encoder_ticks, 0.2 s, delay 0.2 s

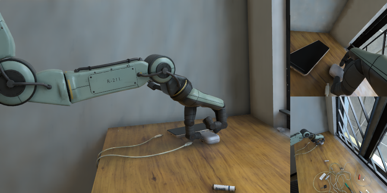R joints 30 10 85 3 -52 -4, 610 -273 17, 10 -5 -99, 89 -44 11, 25, tips 22 26 129, 22 87 130, 8 52 90, -13 48 79. Torso joints 680. Camera -128 -731 302, 72 67 -18, 67 -74 -9
2389,2160,3015,2083,1460,1998,25,22,26,129,22,87,130,8,52,90,-13,48,79,680

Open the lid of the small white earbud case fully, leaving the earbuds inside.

2389,2160,3014,2082,1459,1998,6,23,36,126,25,76,127,8,51,86,-14,48,75,680
